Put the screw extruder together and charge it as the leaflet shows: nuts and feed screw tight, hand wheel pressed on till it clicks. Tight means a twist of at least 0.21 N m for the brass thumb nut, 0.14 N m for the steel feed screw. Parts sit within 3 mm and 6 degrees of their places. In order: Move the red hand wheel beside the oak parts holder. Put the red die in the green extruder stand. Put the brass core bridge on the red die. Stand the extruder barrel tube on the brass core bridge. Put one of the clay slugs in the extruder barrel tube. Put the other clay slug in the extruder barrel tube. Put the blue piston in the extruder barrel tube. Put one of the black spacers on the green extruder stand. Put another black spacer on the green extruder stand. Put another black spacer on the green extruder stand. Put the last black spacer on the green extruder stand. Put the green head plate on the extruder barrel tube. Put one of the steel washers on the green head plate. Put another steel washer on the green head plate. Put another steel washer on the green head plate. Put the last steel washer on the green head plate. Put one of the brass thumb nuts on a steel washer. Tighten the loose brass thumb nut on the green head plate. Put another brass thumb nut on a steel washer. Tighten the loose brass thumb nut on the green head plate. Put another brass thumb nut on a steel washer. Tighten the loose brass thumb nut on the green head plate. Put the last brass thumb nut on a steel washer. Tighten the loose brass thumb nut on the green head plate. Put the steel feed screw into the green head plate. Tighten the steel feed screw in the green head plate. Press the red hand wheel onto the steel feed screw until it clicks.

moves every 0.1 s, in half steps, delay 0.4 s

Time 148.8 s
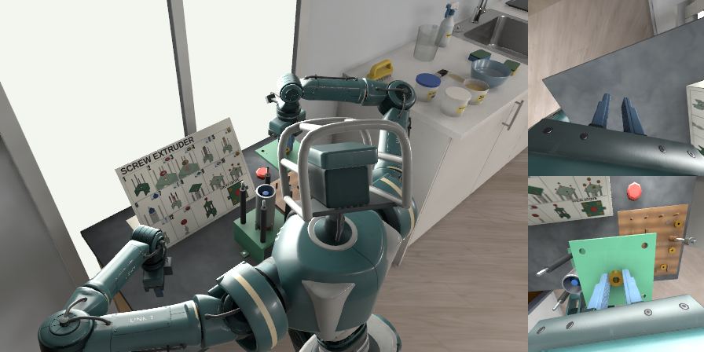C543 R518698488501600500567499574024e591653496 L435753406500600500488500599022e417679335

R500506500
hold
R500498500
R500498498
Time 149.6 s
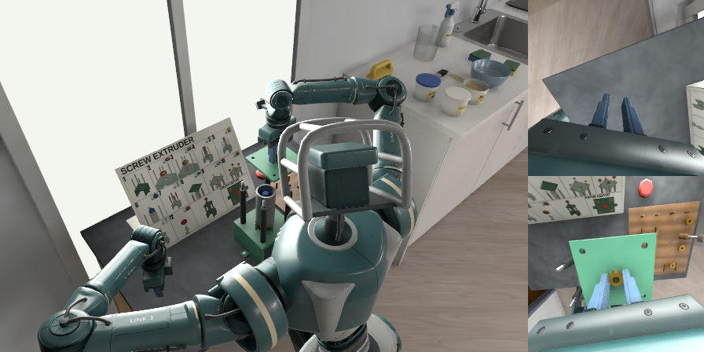C543 R514700483501600500567500574024e587652496 L435752406500600500488500599022e417679335

R477506440
R480506446498498502500e469482489
R484506459
R490506472
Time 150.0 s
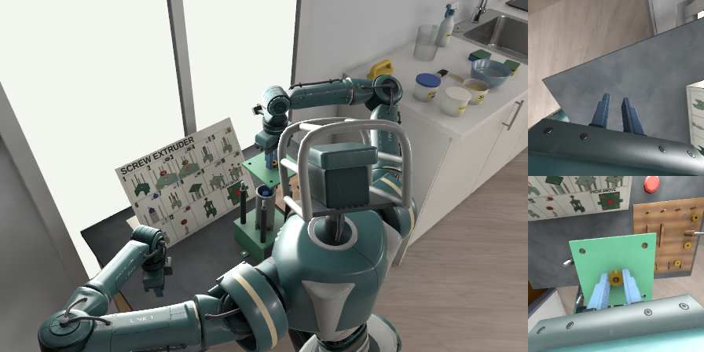C543 R511701476501600500568499574024e584650495 L435752406500600500488500599022e417679335

R494510485
R499514496
R500514500
R500512500
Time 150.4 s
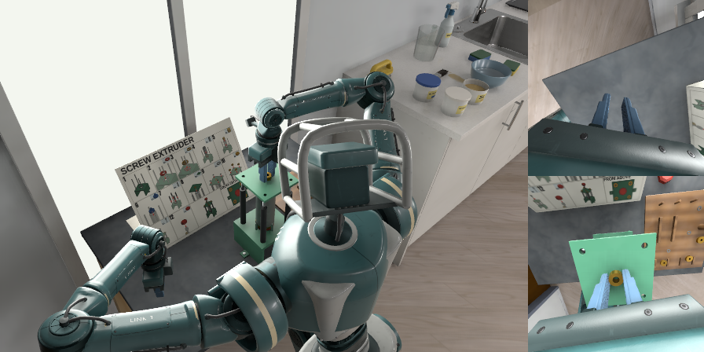C543 R507703465500600499567500574024e576647493 L435752406500600500488500599022e417679335

R500506500
hold
hold
R500502500500500498500
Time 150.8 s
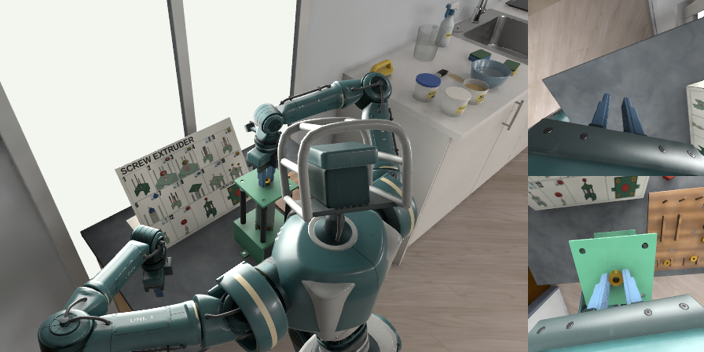C543 R506707464500600499567500574024e575648494 L435752406500600500488500599022e417679335

R500506500498500498500
R500508502
R502508502
R502508500
R500508498
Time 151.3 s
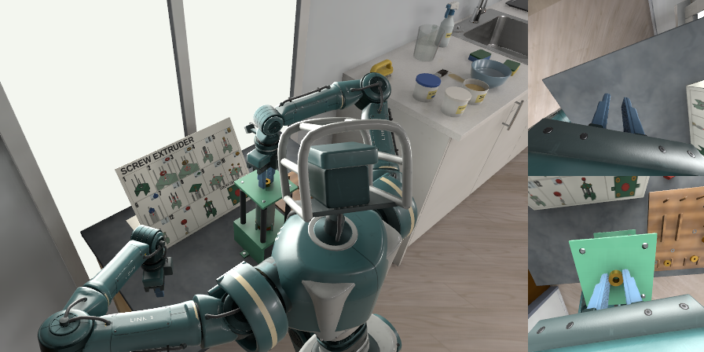C543 R507708464501600499567500574024e575649494 L435752406500600500488500599022e417679335

R500508498
R500508500
R500504500
R500500500
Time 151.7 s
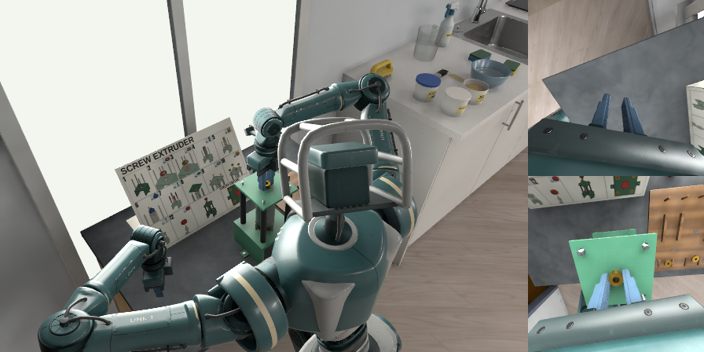C543 R507710465501600498567500574024e575650495 L435752406500600500488500599022e417679335

hold
hold
R500500500500500500515 L484500485
R500498500500500500513 L466500472
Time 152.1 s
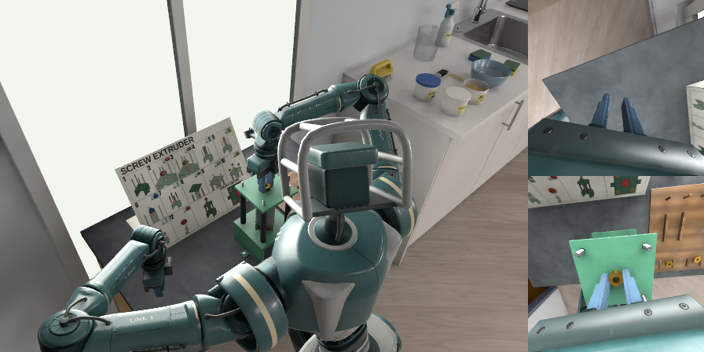C543 R507711465501600498567500574024e575650495 L435752406500600500488500599022e417679335

R500480498 L453500462
R500456500 L450500458
R502434500e509474483 L457498463500500502500
R506426503500500498488 L468498473
R520454515 L482500485
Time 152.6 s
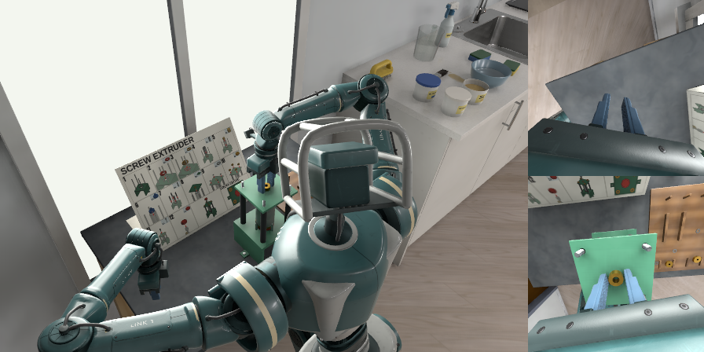C543 R507711465502600498567500574037e575650495 L430752402500600500488500599022e419681328

R534490528
R536512530
R527518522
R512512512
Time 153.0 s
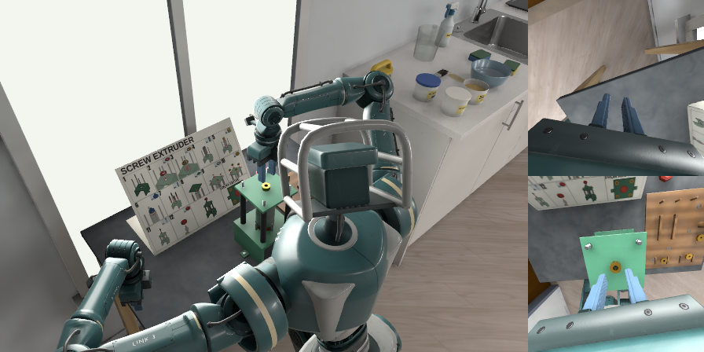C543 R507698465502600498567500574028e576646492 L423752396500600500488500599022e422684321

hold
hold
hold
B500498500
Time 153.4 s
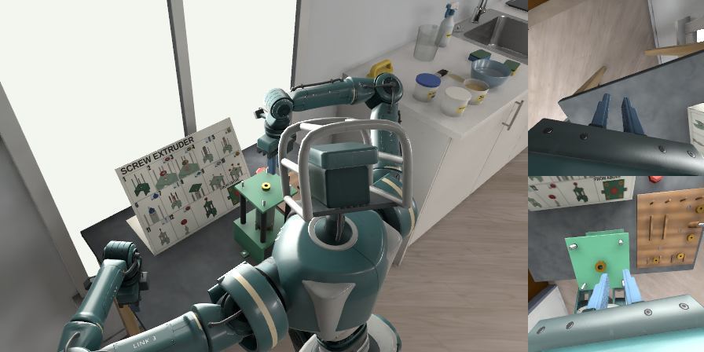C543 R514699471502600498567500574025e584649494 L422752395500600500488500599022e422685320

B499494500
R502500500 B498488500
B497482501
B496477501
B495473500
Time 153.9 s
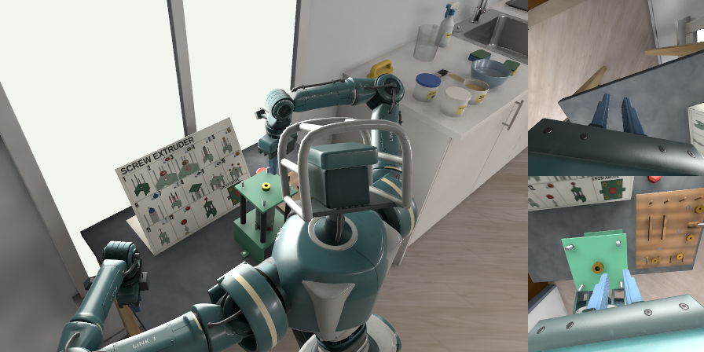C543 R514699471502600498567500574025e585649495 L422752395500600500488500599022e423685321

B494469500
B494466501
B494465501
B494465500
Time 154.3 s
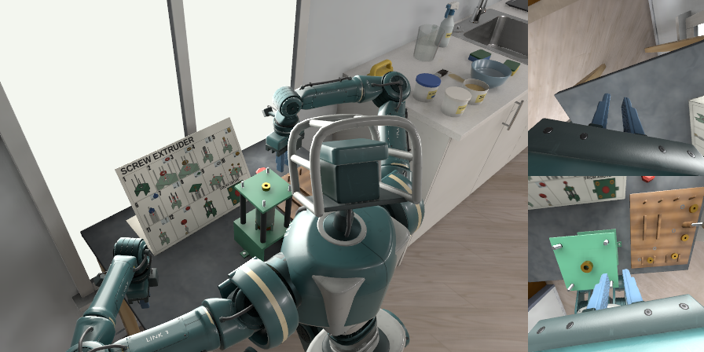C543 R522699475502600498567500574025e593649500 L430752399500600500488500599022e431685326

B494466500
B494468500
B495472501
B495476501
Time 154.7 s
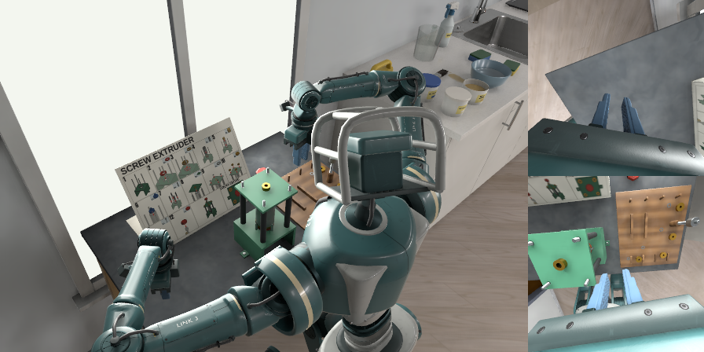C543 R535699483502600498567500575025e607649508 L443752407500600500488500599022e445685333

B496481500
B498486500
B499492500
hold
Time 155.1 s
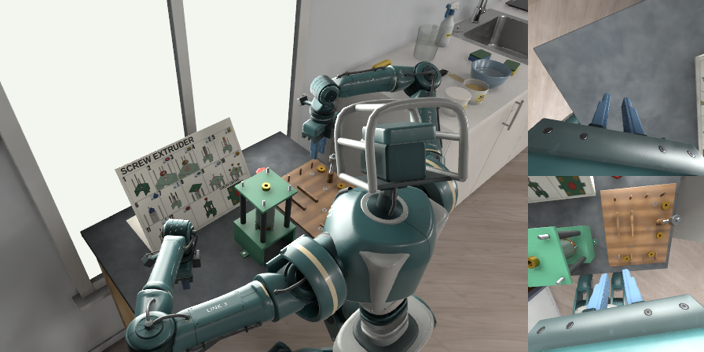C543 R547699490502600498567500575025e618649514 L455752413500600500488500599022e456685339

hold
R502524500
R505552505500498500500
R509578509500496500500
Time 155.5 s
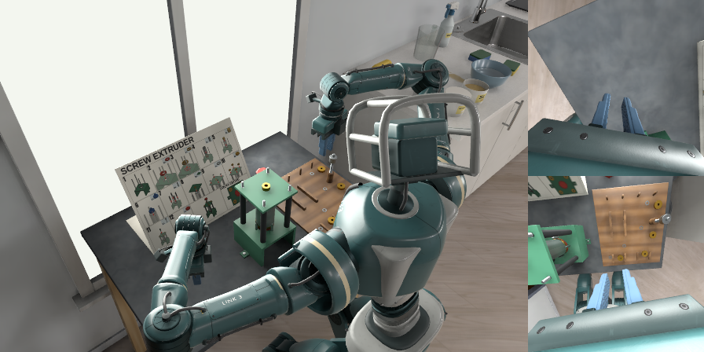C543 R551699492502600498567500575025e621649516 L459752416500600500488500599022e460685341

R511594510500496502500
R511602510502494502500e507538517
R511602510502494500500e501536516
R513602508500494500500e499540516
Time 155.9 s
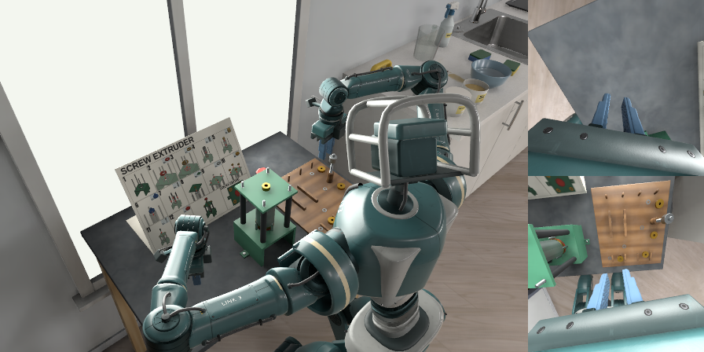C543 R552707493502600498566500575025e622654518 L459752416500600500488500599022e460685341

R513604508500494502500e499544516
R511604510502494502500e496544515
R511602510502494502500
R511596508502494502500
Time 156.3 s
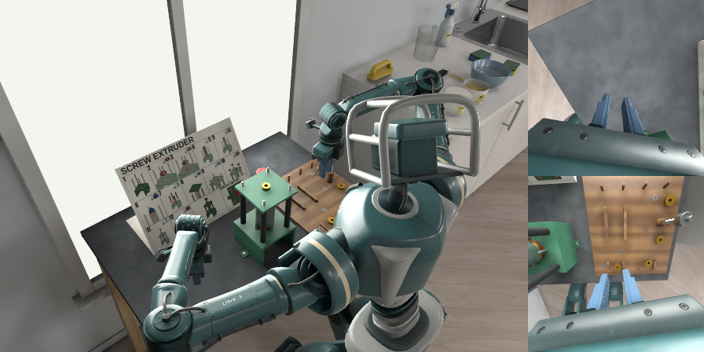C543 R554729495502600499563500578025e622663522 L459752416500600500488500599022e460685341

R511586508
R507568507500498500500
R505548505500498500500
R504526503
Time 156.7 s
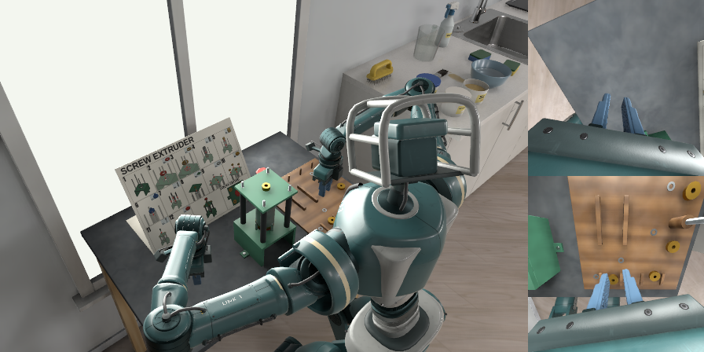C543 R557752497501600500559500581025e621673526 L459752416500600500488500599022e460685341

R502508500
hold
hold
hold
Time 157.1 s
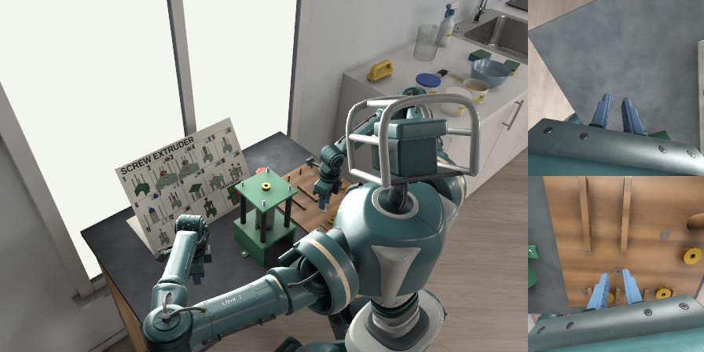C543 R558765498500600500558500582025e620679527 L459752416500600500488500599022e460685341

R500510502e498498502
R502520502e494504501
R500524502
R500522500
R500512500
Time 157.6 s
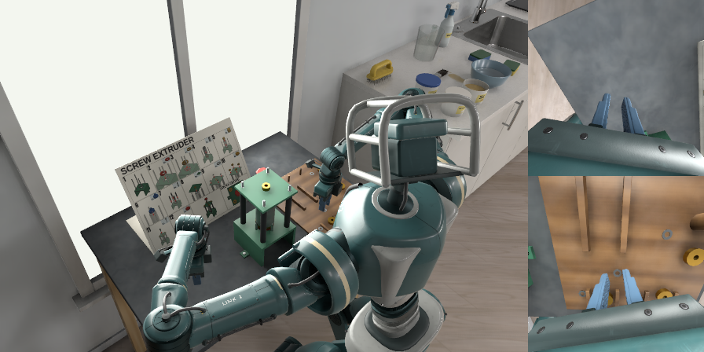C543 R558766498500600500558500582025e620679527 L459752416500600500488500599022e460684341

hold
R502504500500500500497
hold
R502504500500500500497
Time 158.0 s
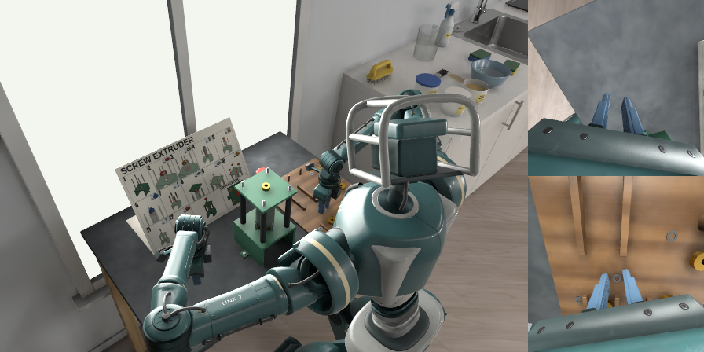C543 R559770498500600500558500582024e618681527 L459752416500600500488500599022e460685341

hold
R502504500500500500497
hold
R500504500500500500497
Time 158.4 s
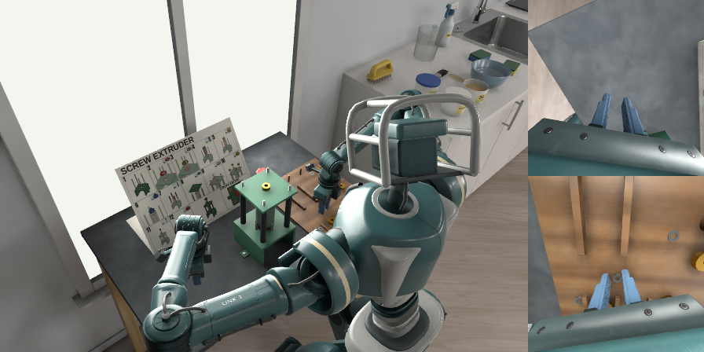C543 R558770498500600500558500582022e619681527 L459752416500600500488500599022e460685341

hold
R500504500500500500497
hold
hold
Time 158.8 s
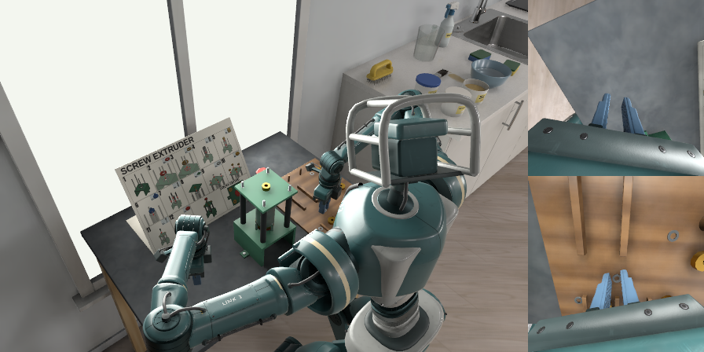C543 R559770498500600500558500582015e619681527 L459752416500600500488500599022e460685341

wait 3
R502490500500500500493
R502478500500500500493
R498470500500500500493
R500472500
R500482500
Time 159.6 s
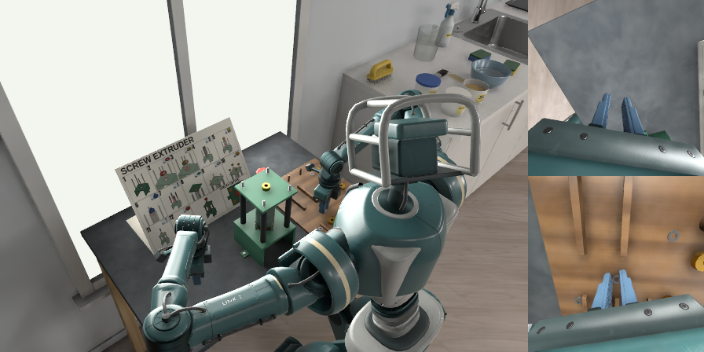C543 R559770498500600500558500582015e619680527 L459752416500600500488500599022e460685341

hold
hold
hold
R500476500
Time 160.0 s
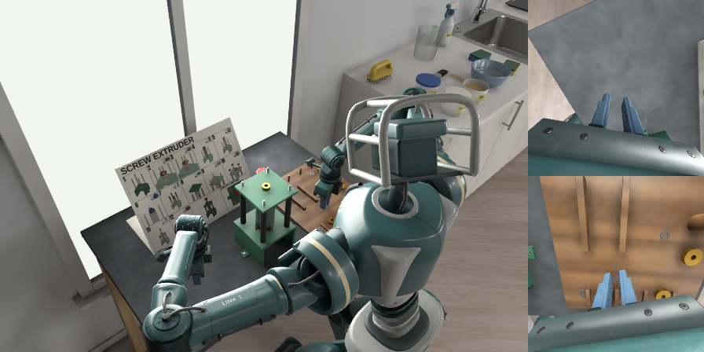C543 R559764498500600500558500582014e621678527 L459752416500600500488500599022e460685341

R500446500
R496420501500498500500e518458491
R489406502e512450488
R472404508500494498500
R451414515500490498500
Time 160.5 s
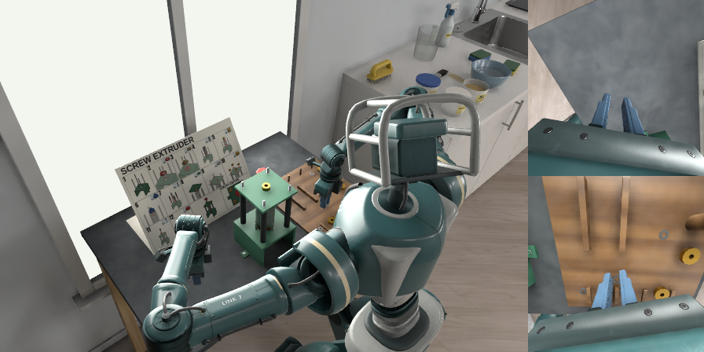C543 R559762498500600500558500582014e621677526 L459752416500600500488500599022e460685341

R430428519500488500500
R418440521500486500500
R409450524500484500500
R407458524500484500500e421482486
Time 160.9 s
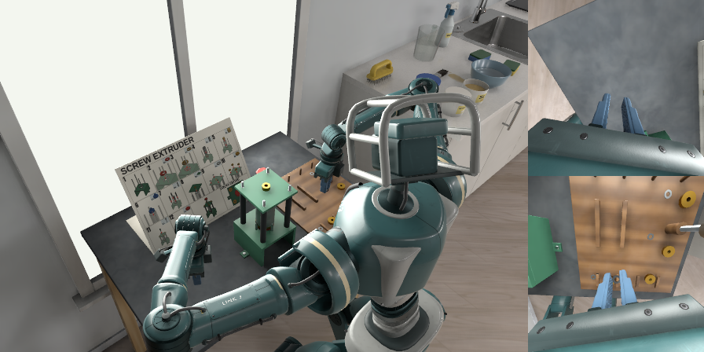C543 R554740499500600500555500584014e621666524 L459752416500600500488500599022e460684341

R404460517502484500500
R404458507502482502500
R406458491500482502500
R409456475500482500500
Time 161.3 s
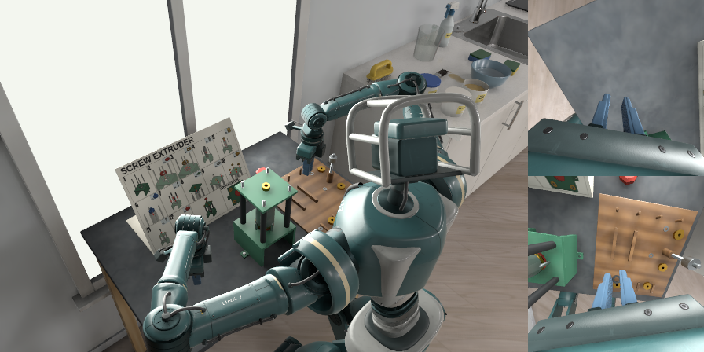C543 R536728504501600499545501589014e606662522 L459752416500600500488500599022e460684341

R418456457502482500500e418482453
R427456438502482500500
R439458426500484502500
R448462417500484502500
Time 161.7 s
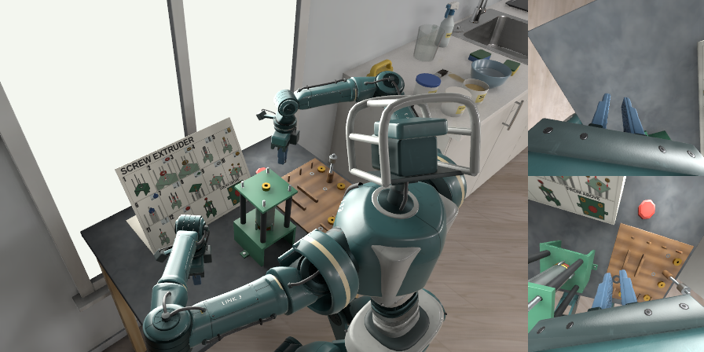C543 R518720505500600499534501594014e592660517 L459752416500600500488500599022e460684341

R453464414500486500500e448482443
R456466410500486500500
R459472415500488500500
R464482421500492500500
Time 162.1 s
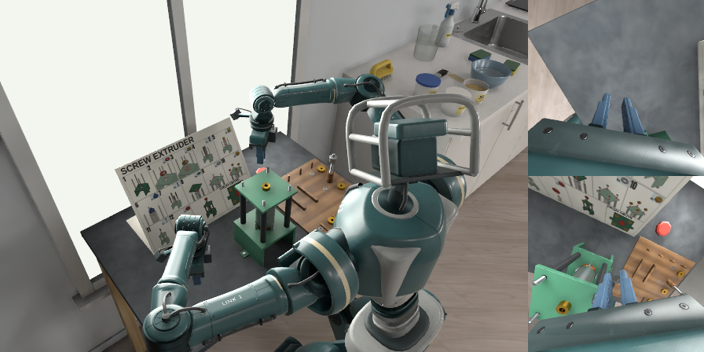C543 R500709490501600499520501598014e572657504 L459752416500600500488500599022e460685341

R476504448500496502500
R488522474500498502500
R495520491
hold
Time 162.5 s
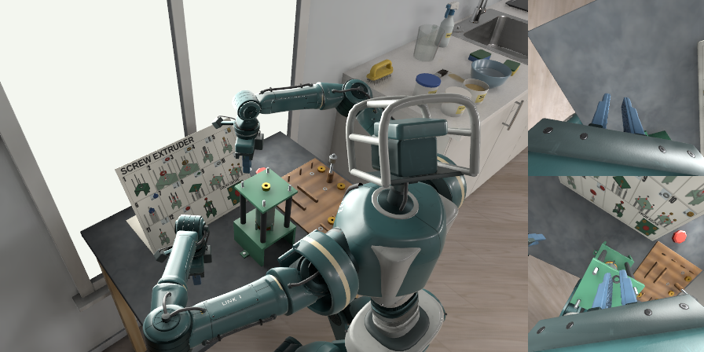C543 R491702472501600500510500599014e561654491 L459752416500600500488500599022e460685341

hold
hold
hold
hold
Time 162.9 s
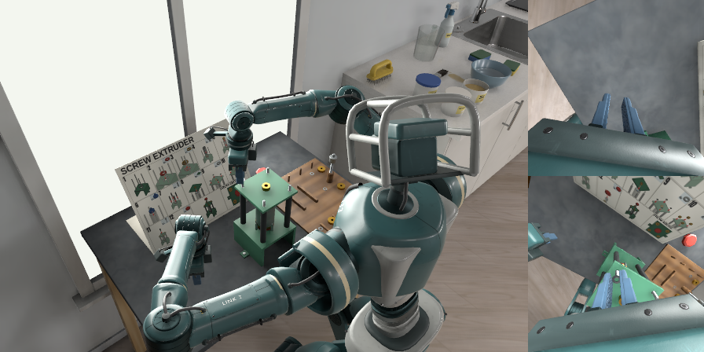C543 R488705466500600500509500600014e559656490 L459752416500600500488500599022e460685341

hold
R502500502
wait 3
R500502500
R500506500
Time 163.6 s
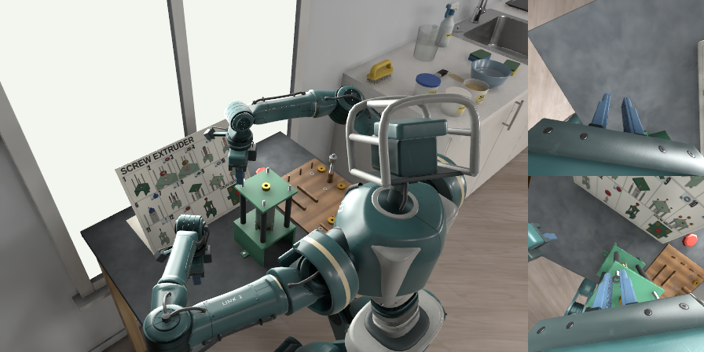C543 R488705466500600500509500600014e559656490 L459752416500600500488500599022e460685341

R500508500
R498510502
R498510502
R500508500e502496500
hold
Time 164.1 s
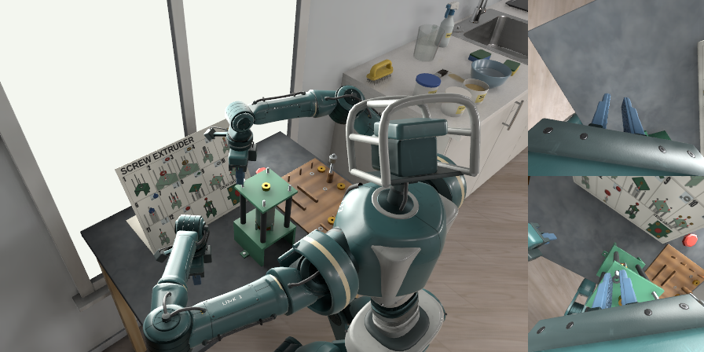C543 R488706466500600500509500600014e559656490 L459752416500600500488500599022e460685341

hold
hold
R500508500
R500516500
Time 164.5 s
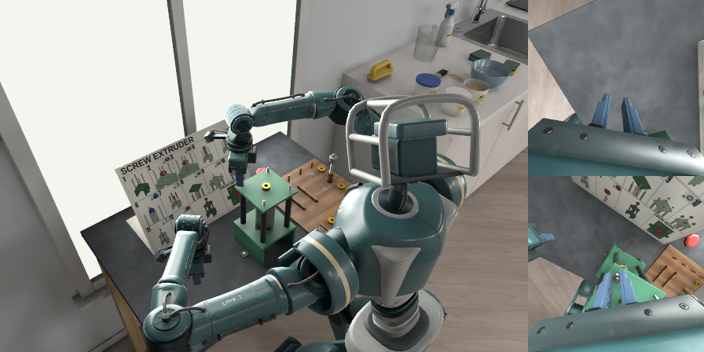C543 R488708466500600500509500600014e559656490 L459752416500600500488500599022e460684341

R500520500
R500516500
hold
R500502500
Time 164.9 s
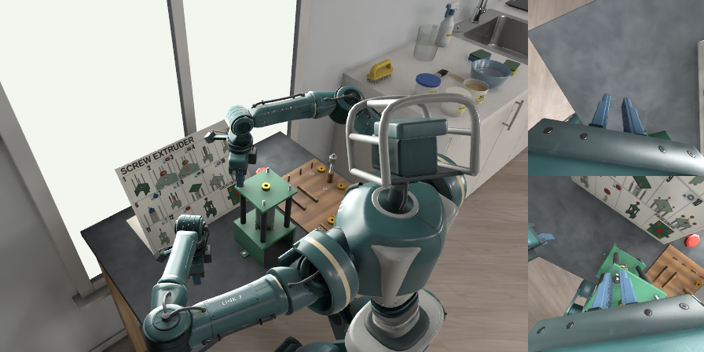C543 R488710466500600500509500600014e559657491 L459752416500600500488500599022e460684341

hold
hold
R500500498500500500514
R500500498500500500510
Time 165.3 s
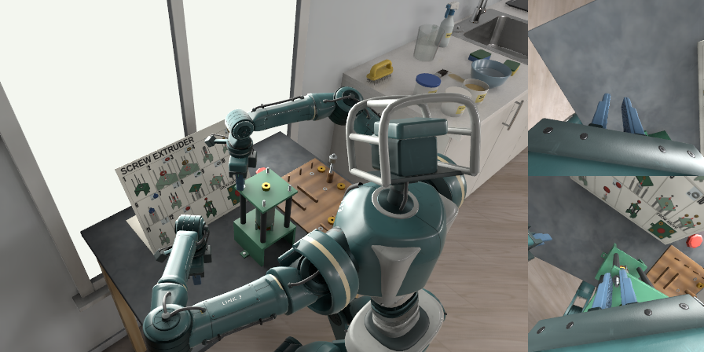C543 R488712466500600500509500600014e559658491 L459752416500600500488500599022e460684341

hold
hold
R500486500
R500462500
R518448503500496500500
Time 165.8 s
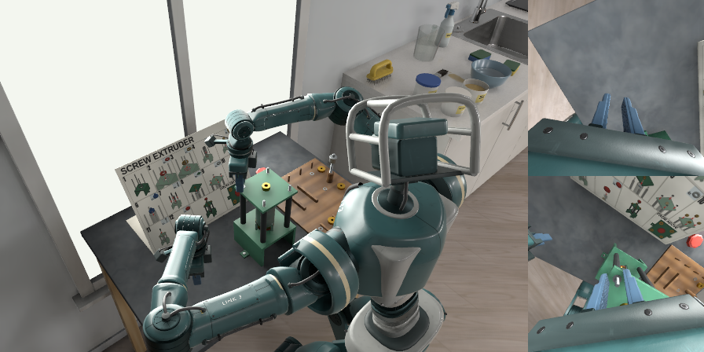C543 R488712466500600500509500600024e559658491 L459752416500600500488500599022e460684341

R551450508500490500500e544466527
R581466515498486500500e567468551
R598488518500480500500e579478563
R607502517500476500500e585488564
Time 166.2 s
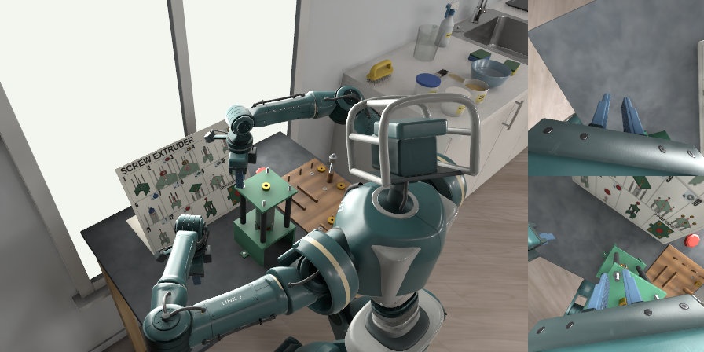C543 R490705466500600500508500600024e560655491 L459752416500600500488500599022e460684341

R609504515500474500500e588496560
R611506517500472498500e587502554
R611506517500468498500e588508548
R607510517498468498500e588514542
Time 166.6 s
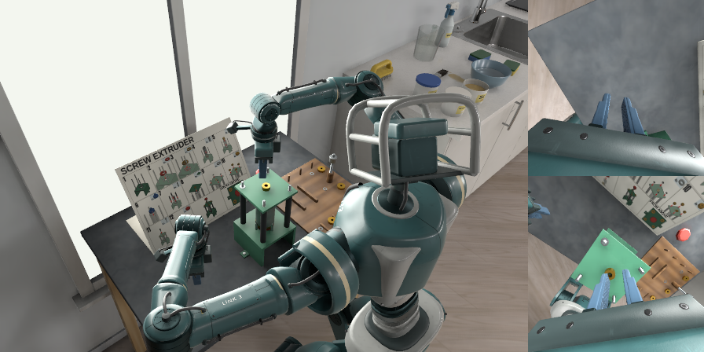C543 R510701470499600500494500600024e577650504 L459752416500600500488500599022e460685341

R605518517498468498500
R597538515500468498500
R577566512500468498500
R553590508500470498500
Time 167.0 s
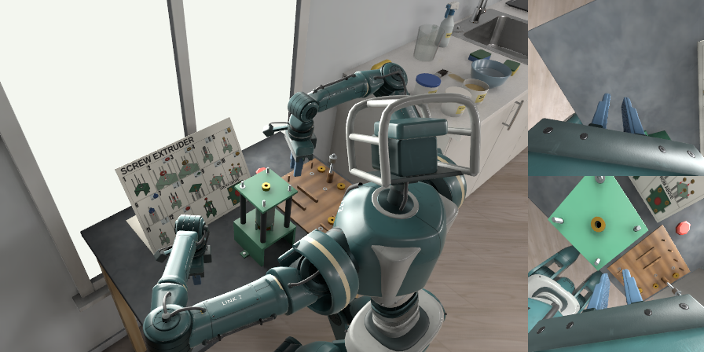C543 R533702473499600500472500596024e596651514 L459752416500600500488500599022e460685341

R534602505500472498500e517550523
R520608503500474498500e501548518
R510608502500478498500e491552517
R504610501500484500500e486556514
